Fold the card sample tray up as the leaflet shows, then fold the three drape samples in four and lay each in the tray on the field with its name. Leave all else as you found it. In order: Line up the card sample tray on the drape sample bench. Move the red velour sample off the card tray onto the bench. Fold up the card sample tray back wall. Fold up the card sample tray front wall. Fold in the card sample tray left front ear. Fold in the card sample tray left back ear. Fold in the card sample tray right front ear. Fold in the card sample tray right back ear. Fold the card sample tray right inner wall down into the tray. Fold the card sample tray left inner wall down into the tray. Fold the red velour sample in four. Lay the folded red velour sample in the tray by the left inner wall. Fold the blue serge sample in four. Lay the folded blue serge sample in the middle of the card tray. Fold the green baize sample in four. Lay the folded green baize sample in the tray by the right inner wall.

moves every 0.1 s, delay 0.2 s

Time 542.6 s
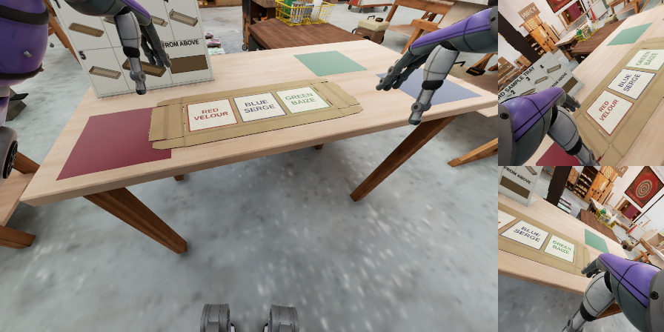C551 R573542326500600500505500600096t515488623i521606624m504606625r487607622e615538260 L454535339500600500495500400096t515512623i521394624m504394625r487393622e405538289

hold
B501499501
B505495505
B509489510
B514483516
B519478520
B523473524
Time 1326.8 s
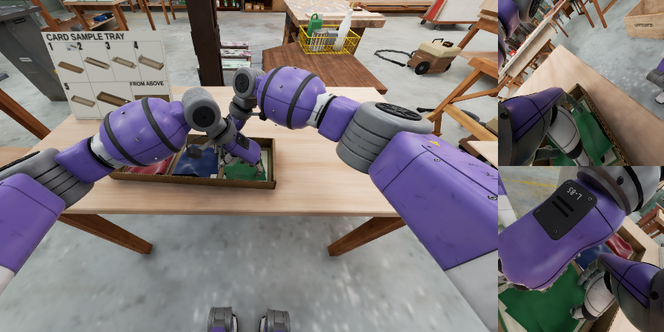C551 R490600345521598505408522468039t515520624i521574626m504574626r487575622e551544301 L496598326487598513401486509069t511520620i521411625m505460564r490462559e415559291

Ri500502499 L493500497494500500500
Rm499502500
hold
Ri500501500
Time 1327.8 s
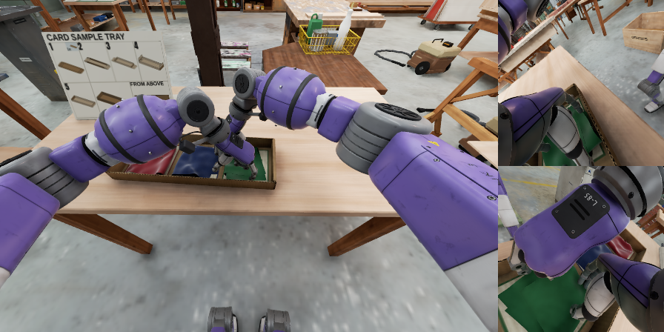C551 R490601345521598505408522468040t515520624i521575625m504574625r487575622e551544301 L492598323486599501401486509069t511520620i521411625m505460564r490462559e413558290

L501503498
L500504499498500500500
Ri501501500 L500505500
L500505500
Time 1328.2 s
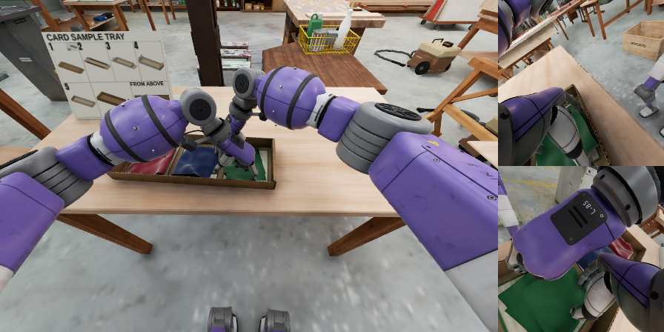C551 R490601345521598505408522468039t515520624i521574626m504574625r487575622e551544301 L493600322485599494401486509069t511520620i521411625m505460564r490462559e414558291

Rm501502501 L500505501
L500505501
hold
Ri500501500
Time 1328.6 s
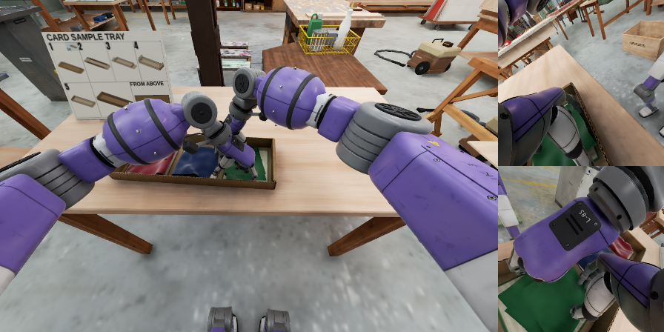C551 R490601345521598505408522468039t515520624i521574625m504574625r487575622e551544301 L493601322485599494401486509069t511520620i521411625m505460564r490462559e415559291

Rm500502501
hold
hold
Rm499502501 L499503500
L499504500
Ri499501500
L499504500
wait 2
L501504499
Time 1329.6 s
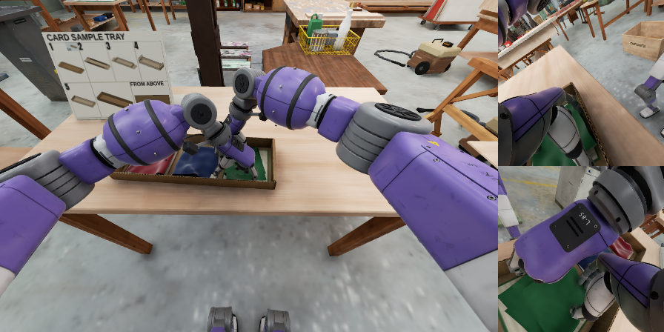C551 R490601345521598505408522468040t515520624i520574625m504574625r487575622e551544301 L493602322487599494401487509069t511519620i522412625m505460564r490462559e414559290

L503504499501500501500
Rm501502500 L505504499
Ri501501500 L505503500501500501500
Ri501501501 L505503500501500501500
Rm500502501 L504503500
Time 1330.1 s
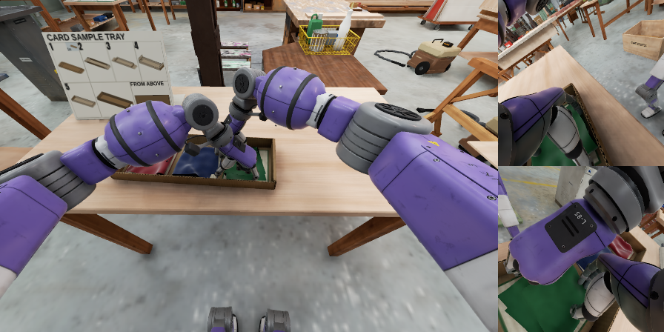C551 R490601345522598505408522468039t515520624i521574625m504574625r487575622e551544301 L494602322487599495401487509067t511519620i521416625m505460564r490462559e415560291

L505503500501500501500
L505502500502500501500
Ri500502500
hold
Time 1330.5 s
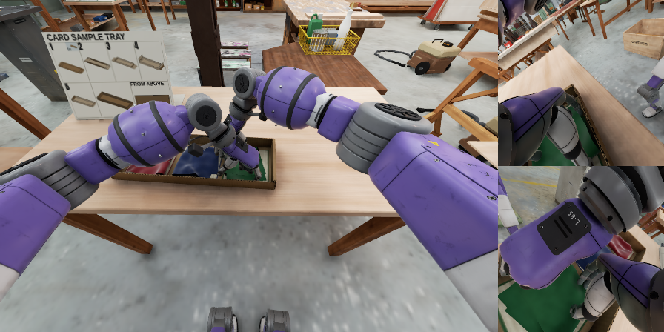C551 R490601345521598505408522469039t515520624i521574626m504574625r487575622e551544301 L496602322486599497401487508066t511519620i521416625m505460564r490462559e416560291

hold
L501500500
L501497500502501500500
L501495500503501500500
L501493501503500500500
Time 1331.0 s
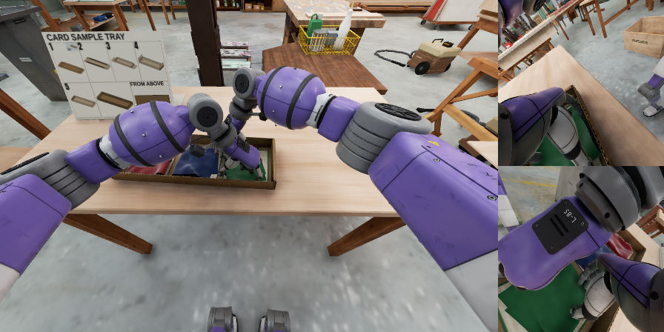C551 R490601345521598505408522468040t515520624i521574626m504575625r487575622e551544301 L496601322486599499401487509069t511519620i521412625m505460564r490462559e416560291

Ri500501500 L505495504504500500500
L509497506506501500500
L511499507507501500500
L510500506507501499500
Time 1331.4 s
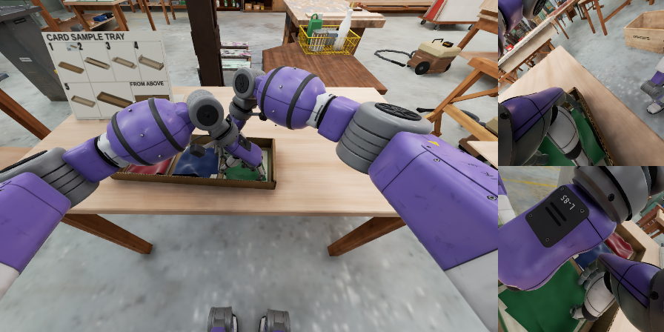C551 R490601345521598505408522468040t515520624i521574626m504575625r487575622e551544301 L498599323487599504401486509069t511520620i521411625m505460564r490462559e416559292

L506503504
L503505502
Ri500501500 L501506500
L500506500
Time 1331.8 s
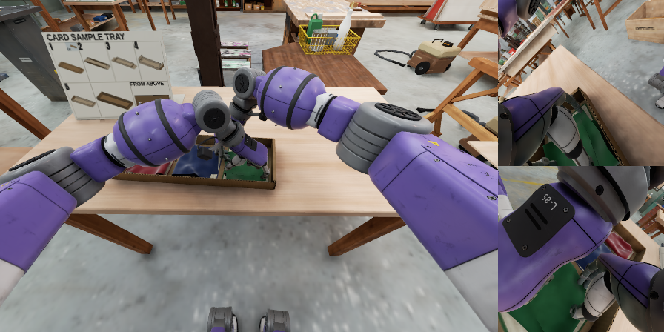C551 R490601345521598505408522468040t515520624i521574626m504575625r487575622e551544301 L501600325487599511401487509069t511520620i521411625m505460564r490462559e419560293

L498504500
L495502500
L494502499500500501500
L494502499
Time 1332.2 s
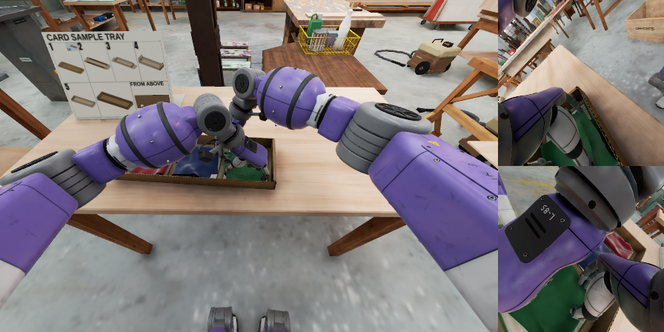C551 R490601345521598505408522468040t515520624i521574625m504575625r487575622e551544301 L501601325488599511401487509070t511520620i521409625m505460564r490462559e418560292

L493502500
L493502500
L493502500
L493502500
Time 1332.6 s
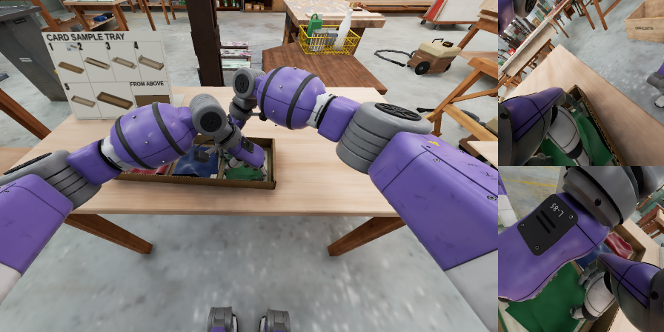C551 R490601345521598505408522468040t515520624i521574625m504575625r487575622e551544301 L498601325488599511401487509070t511520620i521409625m505460564r490462559e416560291

Rm499501501 L493502500
L494502499
L496502500
L497502500
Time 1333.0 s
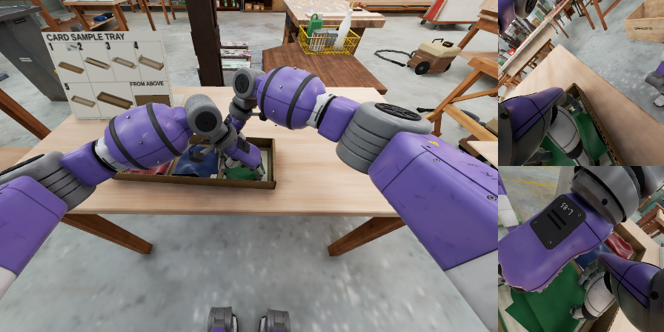C551 R490601345521598505408522468040t515520624i521574625m504574625r487575622e551544301 L496601325488599511401487509070t511520620i521409625m505460564r490462559e415560290

Rm500502500
Li500502501
hold
Ri500501500
Rm501501501 L498501500
L497499500
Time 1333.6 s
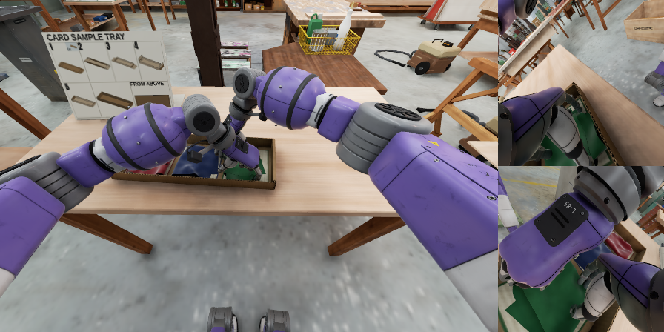C551 R490601345521598505408522468040t515520624i521574625m504575625r487575622e551544301 L496601325488599511401487509070t511520620i521409625m505460564r490462559e414560290

L495498500
L495498500
L494499500
L494500500
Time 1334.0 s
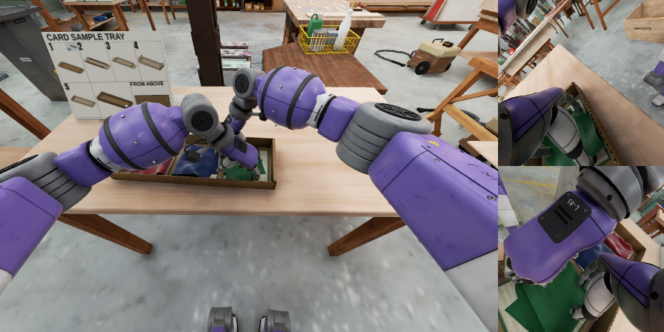C551 R490601345521598505408522468040t515520624i521574625m504574625r487575622e551544301 L494601325487599511401486509070t511520620i521410626m505460564r490462559e413559289

L494501500499500500500
Rm500502501 L494501500
L494501500
L494500500
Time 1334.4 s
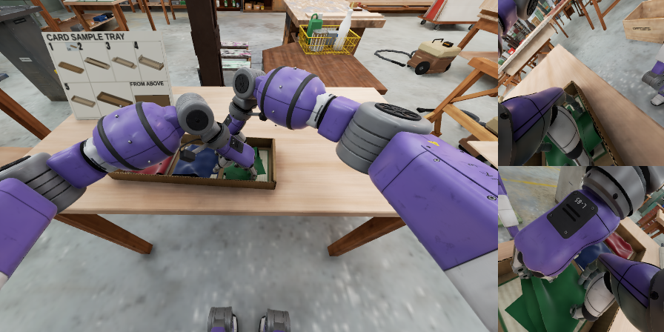C551 R490601345521598505408522468040t515520624i521574625m504574625r487575622e551544301 L492601325487599511401486509070t511520620i521410626m505460564r490462559e412559289

L495501500499500500500
L497503500
L499505500
L499506500
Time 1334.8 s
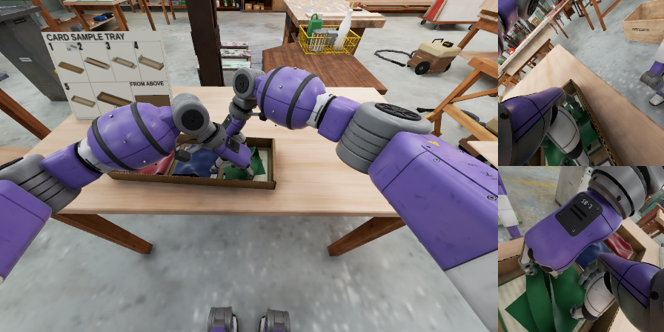C551 R490601345521598505408522468040t515520624i521574625m504574625r487575622e551544301 L490601324487599510401487509070t511520620i521410626m505460564r490462559e410559288

L499507500
Rm499502500
hold
hold
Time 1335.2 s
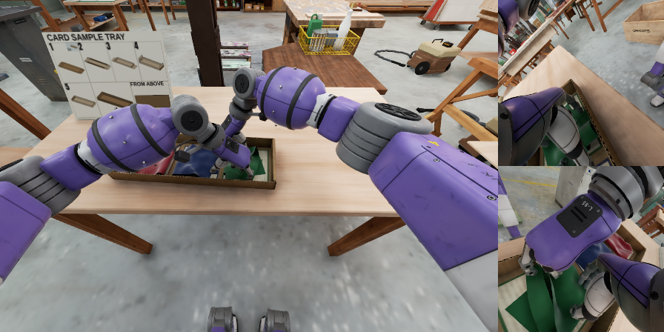C551 R490601345521598505408522469040t515520624i521574625m504575625r487575622e551544301 L490601325489599510401488509069t511520620i521411625m505460564r490462559e410559287

hold
Rm500501501 L501506501
L503506501e503498504
Rm501501501 L504506502501500502500
L504506502
L504506502
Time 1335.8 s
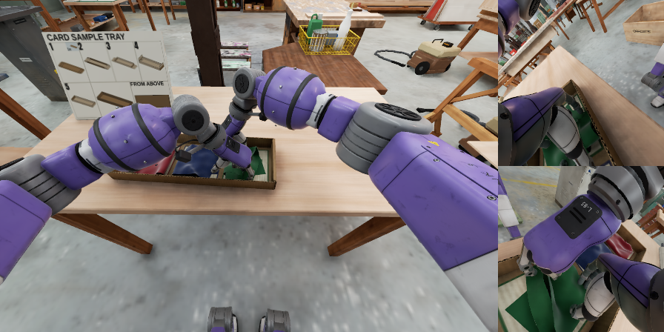C551 R490601345522598505408522468039t515520624i521574625m503574625r487575622e551544301 L491601325489599510401488509068t511520620i521413626m505460564r490462559e410559288

Rm500502501 L504506502
Ri500501501 L504505502501499502500
L505505502
L505505502502500502500
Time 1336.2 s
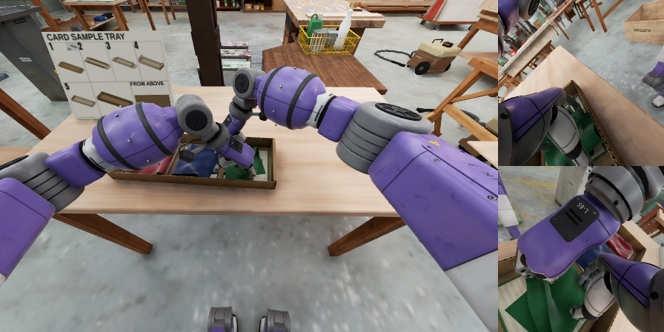C551 R490601345522598505408522469039t515520624i521574625m504574625r487575622e552544301 L493601325489599511401488509067t511520620i521416626m505460564r490462559e412559289

L505505502
L505505502
L505505502501500501500
L505505502502500501500
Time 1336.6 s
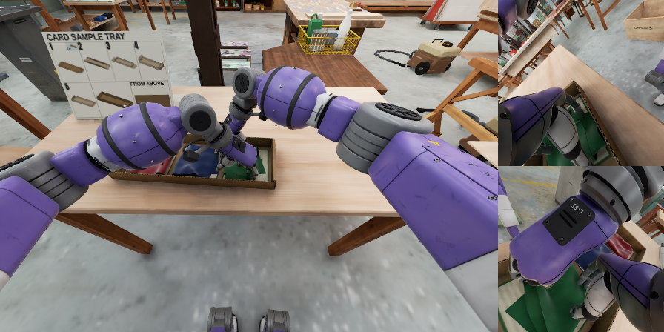C551 R490600345521598505408522469039t515520624i521574626m504574625r487575622e552544301 L495601326488599512401487509066t511520620i521417626m505460564r490462559e413559290

Ri501502500 L505505502
L505505502
L505505502501500502500
Ri500502499
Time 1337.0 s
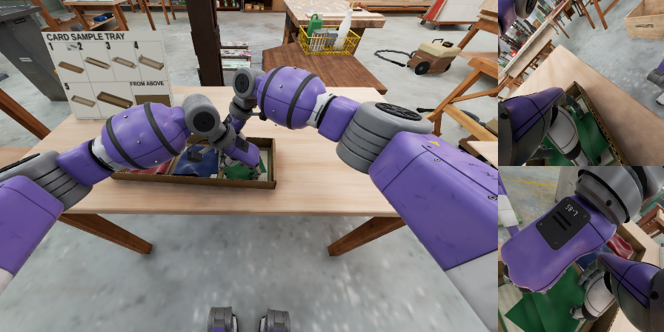C551 R490600345521598505408522469039t515520624i521574626m504574625r487575622e552544301 L496601327489598514401488509066t511520620i521417626m505460564r490462559e414559290

Rm500503500
hold
hold
Rm500502501 L502504500
Ri500501501 L503504499
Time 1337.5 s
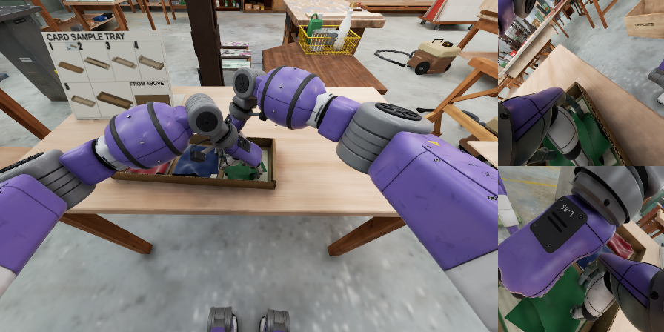C551 R490601345522597505408522469040t515520624i521575625m504575625r487575622e552544301 L497601327488598515401487509066t511520620i521417626m505460564r490462559e415559291

L505504499
L505504499
L505505499
Rm500502501 L505505499
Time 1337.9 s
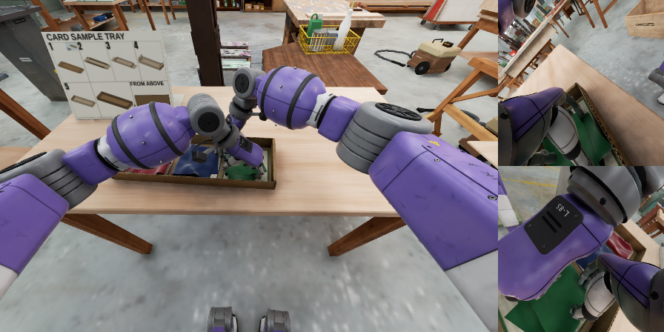C551 R490601345522598505408522468040t515520624i521575625m504575625r487575622e552544301 L499601326488598515401487509066t511520620i520417626m505460564r490462559e416559291

Ri500501500 L505505499
L505505499500500501500
hold
L502505499
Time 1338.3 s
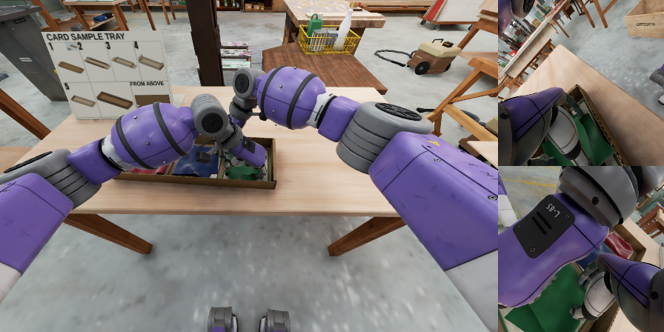C551 R490601345522598505408522468040t515520624i521574625m504574625r487575622e552544301 L501601326488598515401487509066t511520620i520418626m505460564r490462559e417560292

hold
Ri500501501
hold
L502505499500500500500
Ri500501500m500502501 L503506499500500499500
L504506499500500499500
L504506498500500499500
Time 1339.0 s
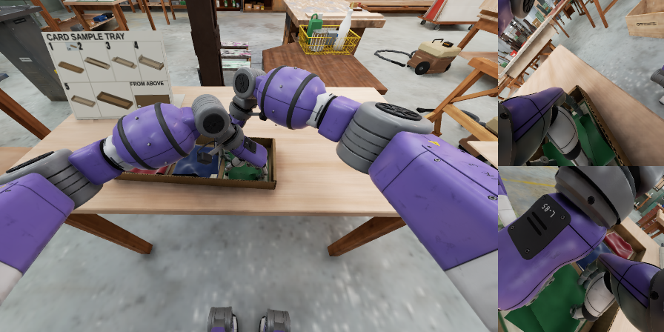C551 R490600345521598505408522468040t515520624i521574626m504574625r487575622e552544301 L501601326489598515401488509066t511520620i520418626m505460564r490462559e417560292

L504506498501500498500
L504506498
hold
hold
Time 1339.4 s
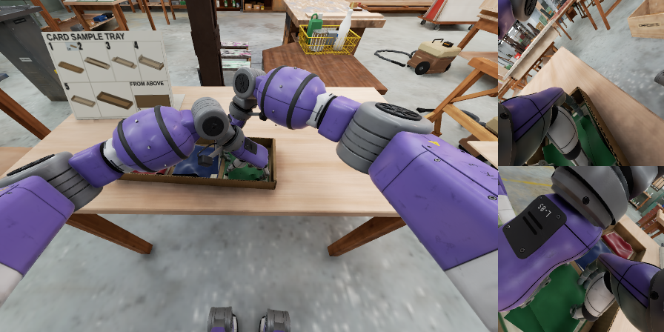C551 R490601345522598505408522468039t515520624i521574626m504574625r487575622e551544301 L503602326492598516401491508065t511520620i520419626m505460564r490462559e417561291

hold
Rm500503501 L501504499500501501500
L499500499501501501500
L498495498502500501500
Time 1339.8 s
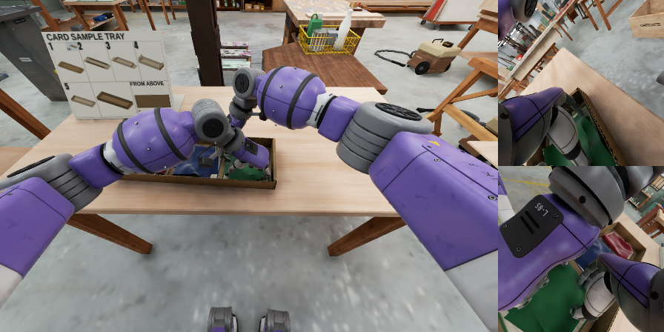C551 R490601345522598505408522468039t515520624i521574626m504574625r487575622e552544301 L503602325493598517401492509066t511520620i520418626m505460564r490462559e417561291

L497491498504500500500
L497488498504500500500
L496487496503498499500
Ri499501500 L496486495503495498500
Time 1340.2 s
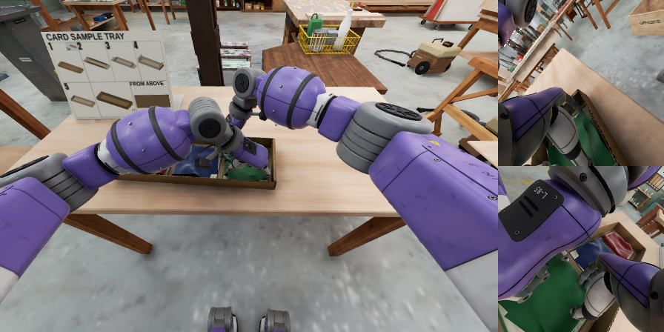C551 R490600345521598505408522468040t515520624i521574626m504574625r487575622e551544301 L502598325493598521401491509069t511520620i521411626m505460564r490462559e415560290

L496487493502494497500
L496488493502494496500
L496488493502494496500
Ri500501500 L496488494502493497500
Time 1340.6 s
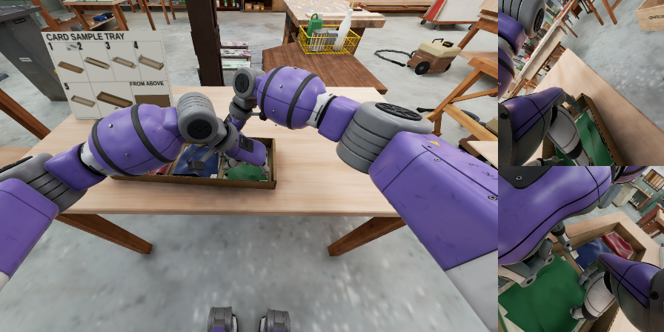C551 R490600345521598505408522468040t515520624i520574625m504574625r487575622e551544301 L500593322496597524400495501070t511520620i521411626m505460564r490462559e411559288

L499492495500489497500
L502497496498485497500
L503499497498483498500
Ri501501500 L503499497498482498500
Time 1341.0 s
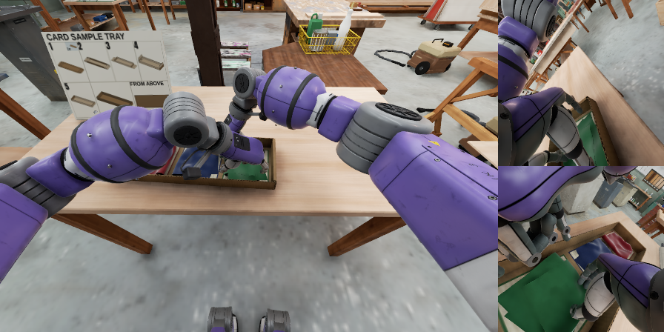C551 R490601345521598505408522468040t515520624i521574625m504574625r487575622e551544301 L500589320496597524401500485070t511520620i521411626m505460564r490462559e409560286

L503500497497482497500
L503500497497482497500
L503500497497482497500
Ri500501500 L503500497498483498500
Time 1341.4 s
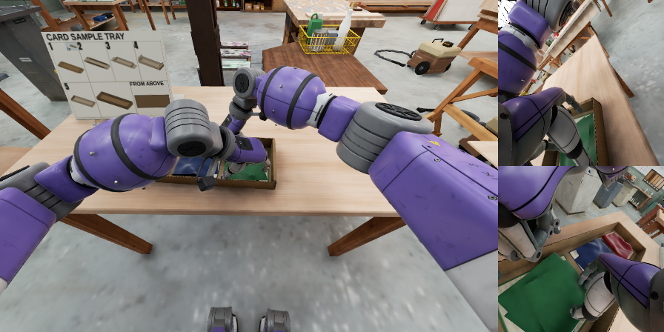C551 R490601345521598505408522468040t515520624i521574625m504574625r487575622e551544301 L501589318494598519408502460070t511520620i521411626m505460564r490462559e411563286

L502500497498483498500e508505502
L502500497497482498500e509504503
L504500498497482497500
L506502500497482497500
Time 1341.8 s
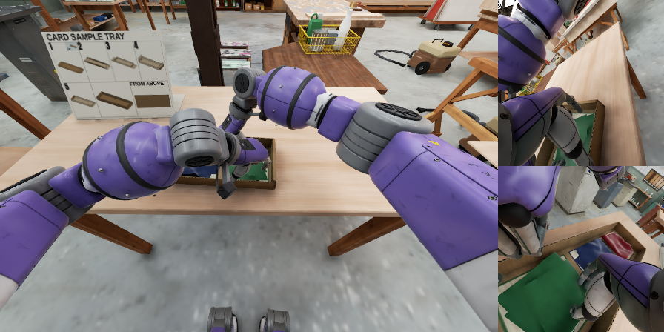C551 R490601345521598505408522468040t515520624i521575625m504574625r487575622e551544301 L502589317494599513422503438070t511520620i521411626m505460564r490462559e415566287

L507502501497483497500
L506502501497482498500
L506502501497482498500
L506502501498482498500
